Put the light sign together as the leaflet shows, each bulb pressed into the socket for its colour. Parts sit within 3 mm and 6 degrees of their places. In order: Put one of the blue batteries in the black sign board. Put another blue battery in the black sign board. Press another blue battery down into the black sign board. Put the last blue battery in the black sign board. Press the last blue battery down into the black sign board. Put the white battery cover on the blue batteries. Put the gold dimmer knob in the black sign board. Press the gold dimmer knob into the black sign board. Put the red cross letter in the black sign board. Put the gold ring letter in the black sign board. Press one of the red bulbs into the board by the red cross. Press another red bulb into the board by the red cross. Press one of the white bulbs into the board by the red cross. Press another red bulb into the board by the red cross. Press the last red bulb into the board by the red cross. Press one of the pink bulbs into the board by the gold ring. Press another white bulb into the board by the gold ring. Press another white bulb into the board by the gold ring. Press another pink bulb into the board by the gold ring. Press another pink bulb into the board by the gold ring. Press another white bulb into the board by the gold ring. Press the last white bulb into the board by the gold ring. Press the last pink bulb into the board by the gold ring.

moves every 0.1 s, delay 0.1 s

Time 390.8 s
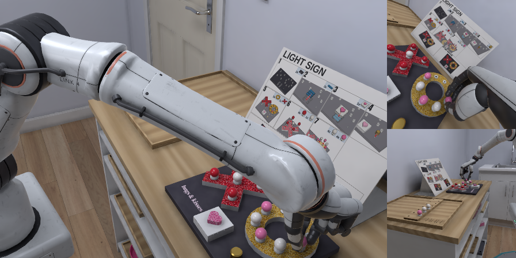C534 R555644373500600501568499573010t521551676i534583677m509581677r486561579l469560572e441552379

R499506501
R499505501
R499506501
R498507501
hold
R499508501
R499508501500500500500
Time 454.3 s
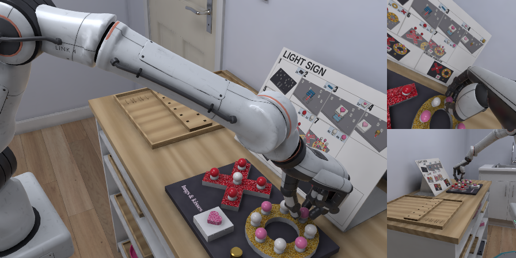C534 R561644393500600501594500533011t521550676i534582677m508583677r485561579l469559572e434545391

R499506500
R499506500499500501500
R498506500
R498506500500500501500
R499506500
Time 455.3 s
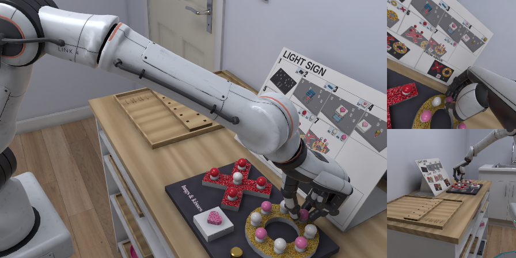C534 R561646393499600500594501533011t521550676i534582677m508583677r485561579l469559572e435546391

hold
R500500500500500500500
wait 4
R500499500t502521493i498491497m500491496
R500497500t501507498i499497499m500497499
R500495500t500499500i500501500m500501500
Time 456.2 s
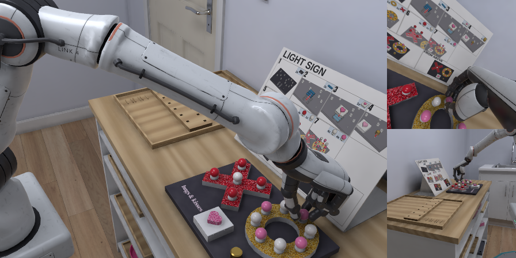C534 R561645393498600500594501533012t521550676i534582677m508583677r485561579l469559572e434546391

R500493500t500499500i500501500m500501500
R499488500t500499500i500502500m500502500
R499484500t500498500i500503500m500503500
R499479501t500494500i500506500m500506500r500499502l500499502
R499477501t500493500i500506500m500506500r501495505l501496504
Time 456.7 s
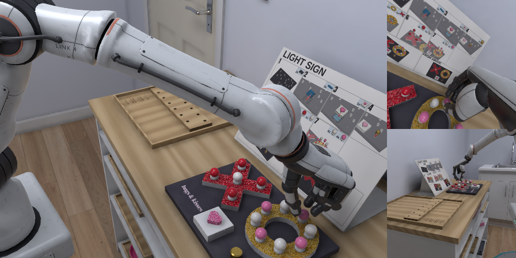C534 R561641392499600500594501533017t521547676i534585677m508586677r485561579l469559572e433545392

R499484501i500505501m501505501r500499507l500499506
R499495500r500499505l501499504
Ri500502500r500500503l500501505
Rr500501505l500501504
R498497500t500498500i500502500m500502500r500501505l500500504
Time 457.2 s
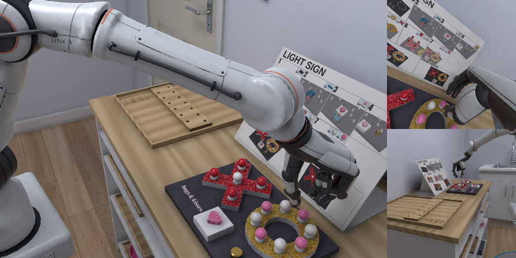C534 R561635393499600500594501533030t521540676i534592678m509592678r486558587l469557579e432544392

R495489501500499500500t500492500i500508500m500508500r500500503
R490479504500498500500t500487500i500513500m500513499r500499502
R483469508500497499500t500484500i500516500m500516500r500499502l501499501
R476465512500496500500t500483500i500517500m500517500r500499502
R470464517500496500500t500483500i500517500m500517500l501499501
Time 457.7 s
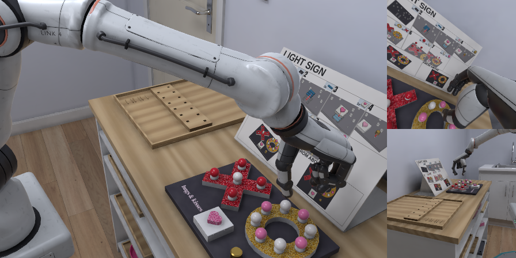C534 R557627394499600500593501535057t521528676i534606678m509605678r486558592l469556583e427542393

R467467521500496500500t501483500i500517500m500517500
R464470523500496501500t501483500i500516500m500517500
R462474524501496501500t500482500i499515500m500517500
R459478526501495501500t500486501i500516500m500517500
R459484526500495501500t500485499i500515499m500515500
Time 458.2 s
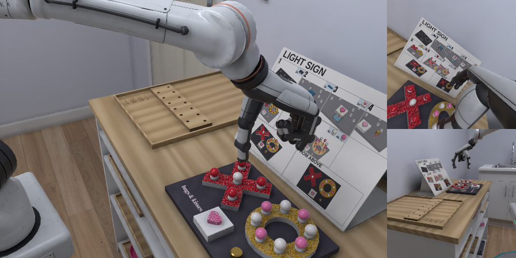C534 R539610405501600500591499542113t521499677i534633678m509634678r486557594l470556584e407535396

R463490525500496502500
R469494523501497502500
R477498518501497502500
R484500512t500499500
R491500506
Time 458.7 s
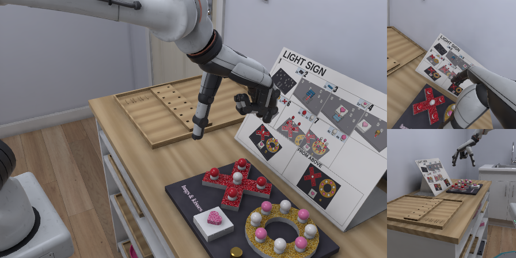C534 R521605417501600500588499548136t522485675i534648677m509649678r486557594l470556584e390533398

hold
hold
R500500500
hold
hold
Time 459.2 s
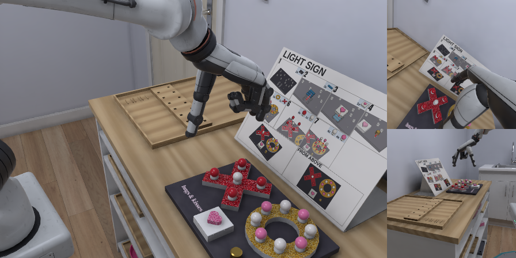C534 R519605419499600501587500549136t521484675i534648677m509649678r486557594l470556584e389533398

hold
hold
R500500500
hold
R500500500
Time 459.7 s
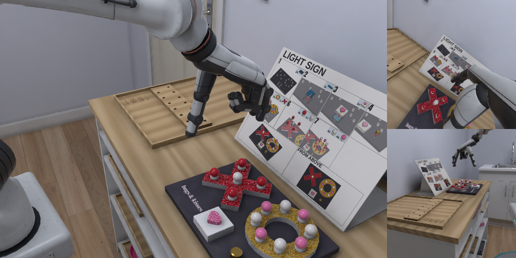C534 R519605419499600501587500549136t521484675i534648677m509649678r486557594l470556584e389533398

hold
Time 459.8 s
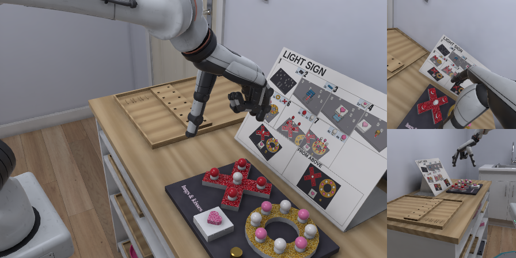C534 R519605419499600501587500549136t521484675i534648677m509649678r486557594l470556584e389533398

hold
hold
hold
hold
hold
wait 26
done
